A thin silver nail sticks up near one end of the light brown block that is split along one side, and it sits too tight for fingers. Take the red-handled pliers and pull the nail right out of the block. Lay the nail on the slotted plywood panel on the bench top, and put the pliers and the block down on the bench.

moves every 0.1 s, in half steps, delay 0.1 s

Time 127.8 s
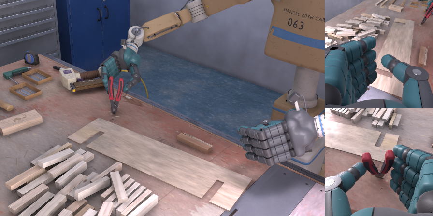C530 R458692625476550417404500528054t500459680i543539683m514539683r486539683l457539683e546638717 L567664490411539522524500597009t500519681i543484684m514484684r486484684l457484684e683658533

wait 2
Rt500520496m500486496
R503494503
R504494505
R504494505
R504494505
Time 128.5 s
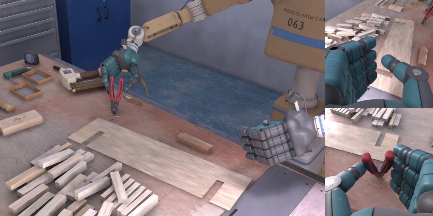C530 R458692626476550417404500528054t500459680i543539683m514539683r486539683l457539683e546637718 L567664490411539522524500597009t500519681i543484684m514484684r486484684l457484684e683658533

hold
hold
R503494501
hold
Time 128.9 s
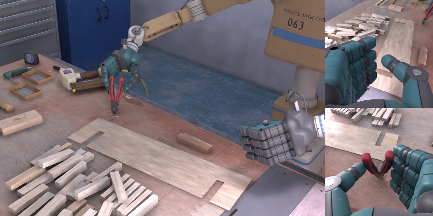C530 R458692626476550417404500528054t500459680i543539683m514539683r486539683l457539683e546637718 L567664490411539522524500597009t500519681i543484684m514484684r486484684l457484684e683658533

hold
hold
hold
R503492501
hold
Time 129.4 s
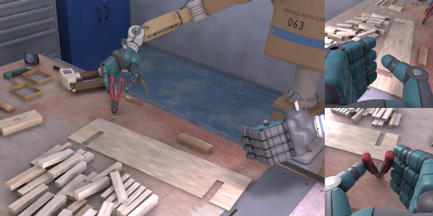C530 R458692626476550417404500528054t500458680i543539683m514539683r486539683l457539683e546637718 L567664490411539522524500597009t500519681i543484684m514484684r486484684l457484684e683658533

hold
hold
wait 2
R504490501
R504486501
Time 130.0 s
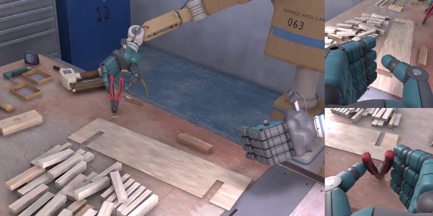C530 R458692626476550417404500528054t500459680i543539683m514539683r486539683l457539683e546637718 L567664490411539522524500597009t500519681i543484684m514484684r486484684l457484684e683658533

R503488497
R501492491
R500494487
R498496488
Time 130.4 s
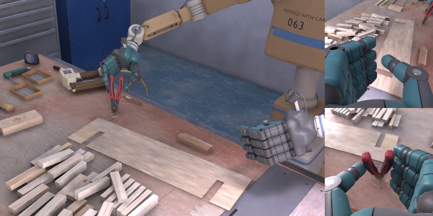C530 R458690625476550417404500528054t500459680i543539683m514539683r486539683l457539683e546636718 L567664490411539522524500597009t500519681i543484684m514484684r486484684l457484684e683658533

R500496494
hold
hold
R504478501 Lt500502500i500498500m500498500r500498500l500498500
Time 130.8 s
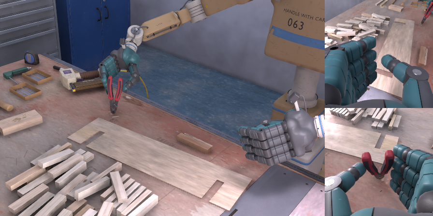C530 R457691624476550417404500528054t500459680i543539683m514539683r486539683l457539683e545637716 L567664490411539522524500597009t500519681i543484684m514484684r486484684l457484684e683658533

R504464499 Lt500508500i500492500m500492500r500492500l500492500
R505462496501504497500 Lt500513500i500487500m500487500r500487500l500487500
R510470492504508494500 Lt500518500i500484500m500484500r500484500l500484500
R514476487509516489500 Lt500520500i500483500m500483500r500483500l500483500
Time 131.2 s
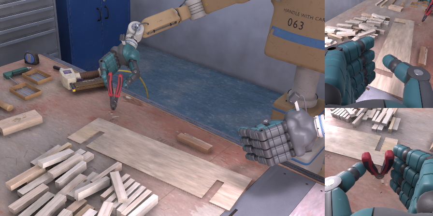C530 R457686623476550417404501529054t500459680i543539683m514539683r486539683l457539683e545634719 L567664490411539522524500597020t500524681i543478684m514478684r486478684l457478684e683658533

R517480482509522484500 Lt500521500i500481500m500481500r500481500l500481500
R518484477511524482500 Lt500518500i500484500m500484500r500484500l500484500
R518488477513526481500
R517490475513526481500
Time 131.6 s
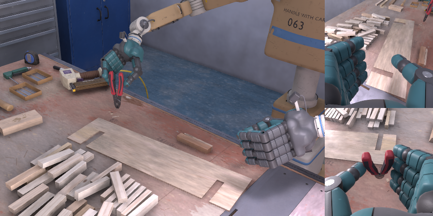C530 R460683619470560426410509543054t500459680i543539683m514539683r486539683l457539683e544631721 L567664490411539522524500597060t500544681i543457684m514457684r486457684l457457684e683658533

R517490475511526482500
R515490476511526482500
R516492478513526481500
R517494475513526481500
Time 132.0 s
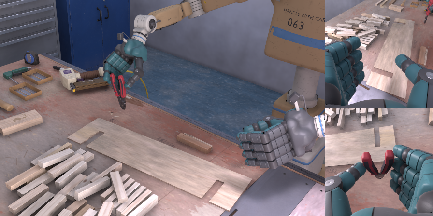C530 R463682614465571438423516561055t500458680i543539683m514539683r486539683l457539683e542633716 L567664490411539522524500597072t500550681i543453684m514453684r486453684l457453684e683658533

R516494473513526481500
R517496475512526479500
R517498475512526479500
R516502473513526481500
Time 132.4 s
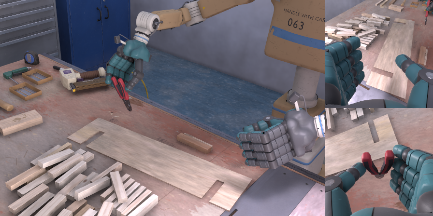C530 R466682608466581453440520578055t500458680i543539683m514539683r486539683l457539683e539639705 L567664490411539522524500597072t500551681i543453684m514453684r486453684l457453684e683658533

R516502473513526481500
R515504476513526481500
R515504476513524481500
R517506475513524481500
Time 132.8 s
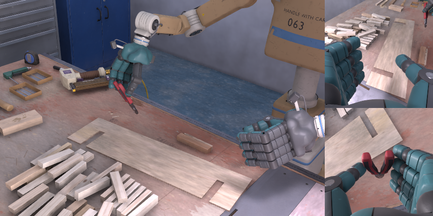C530 R468684603471590468461519590055t500458680i543539683m514539683r486539683l457539683e537645688 L567664490411539522524500597072t500551681i543453684m514453684r486453684l457453684e683658533

R517508475513526481500
R515510476513526481500
R515508476513526481500
R516510478513526481500
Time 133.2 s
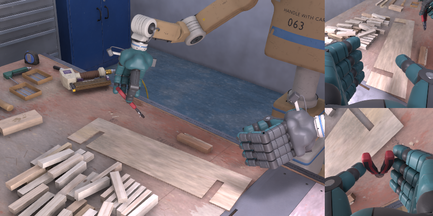C530 R471687598480596482482515597055t500458680i543539683m514539683r486539683l457539683e536647671 L567664490411539522524500597072t500551681i543453684m514453684r486453684l457453684e683658533

R516510478513526483500
R515508476513524483500
R513506477511522484500
R511504484508518487500
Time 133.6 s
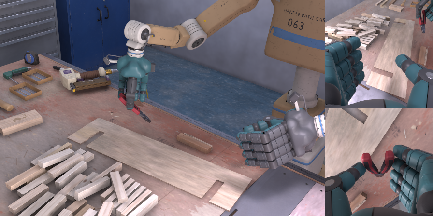C530 R474690593492600494503506600055t500458680i543539683m514539683r486539683l457539683e535644655 L567664490411539522524500597072t500551681i543453684m514453684r486453684l457453684e683658533

R509502490506516492500
R508498497503528497500
R504496501500546500500
R503494501498564501500
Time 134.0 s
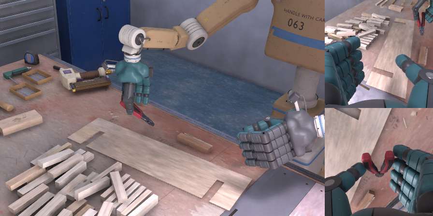C530 R476692590500600500521500598055t500458680i543539683m514539683r486538683l457538683e535641648 L567664490411539522524500597072t500551681i543453684m514453684r486453684l457453684e683658533

R503494501500578500500
R503494501500590500500
R502494499500598500500
R503494501500602500500
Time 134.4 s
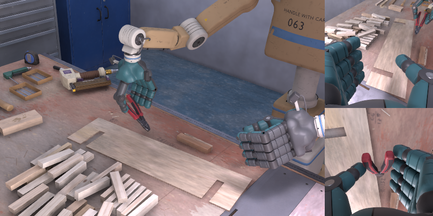C530 R476692590500600500572501570055t500458680i543539683m514539683r486538683l457538683e535641648 L567664490411539522524500597072t500551681i543453684m514453684r486453684l457453684e683658533

R504494501498600501500
R504494501498592501500
R503494503500584500500
R503494501499570498500
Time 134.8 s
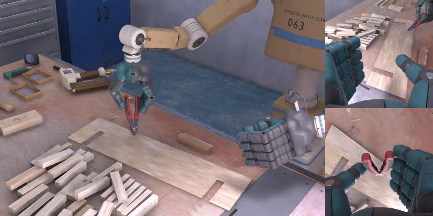C530 R476692590499600499600501501055t500458680i543539683m514539683r486538683l457538683e535641648 L567664490411539522524500597072t500551681i543453684m514453684r486453684l457453684e683658533

R504494501499554498500
R504494501500530500500
hold
hold
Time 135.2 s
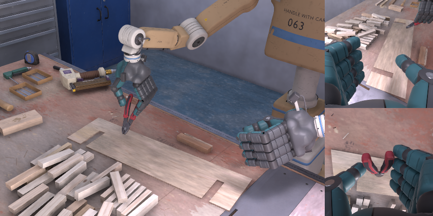C530 R476692590500600500592500460055t500458680i543539683m514539683r486538683l457538683e535641648 L567664490411539522524500597072t500551681i543453684m514453684r486453684l457453684e683658533

hold
R502508499
R502520499
R505524503
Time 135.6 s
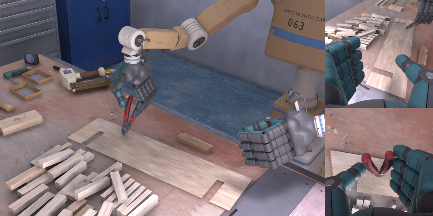C530 R475694590500600500592500460055t500458680i543539683m514539683r486538683l457538683e535641647 L567664490411539522524500597072t500551681i543453684m514453684r486453684l457453684e683658533

R507520508
R509516514
R510516518498502501500
R511522520
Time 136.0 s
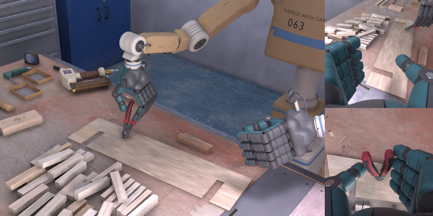C530 R476700591500600499592500460055t500458680i543539683m514539683r486538683l457538683e536644649 L567664490411539522524500597072t500551681i543453684m514453684r486453684l457453684e683658533

R509524520
R508526518
R510526518
R511526515
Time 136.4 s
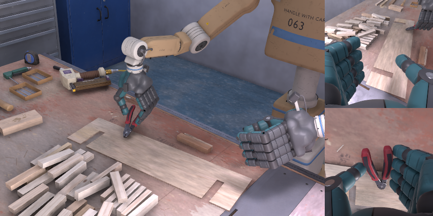C530 R478706595500600499591500460054t500459680i543538683m514538683r486538683l457538683e538647653 L567664490411539522524500597072t500551681i543453684m514453684r486453684l457453684e683658533

R508524512
R506522511
R505518509
R504514505503500501500
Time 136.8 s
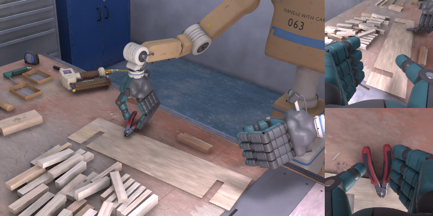C530 R479712598500600499591500460054t500459680i543538683m514538683r486538683l457538683e540650655 L567664490411539522524500597072t500551681i543453684m514453684r486453684l457453684e683658533

R503512503
R505506503
hold
Rt500522495m500488497
